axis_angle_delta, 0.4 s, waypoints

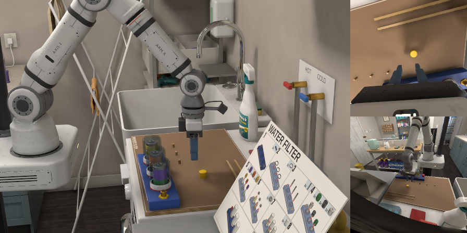R 555 -100 84, -1 0 -100, -3 -100 0, 35. Base. Camera 450 -1549 708, 3 94 -33, 100 -5 -3

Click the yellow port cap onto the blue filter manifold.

position: 2.6 -2.0 -3.3; rotation: 0.01 -0.06 1.00 8.9
base: 0.0 0.0 0.0
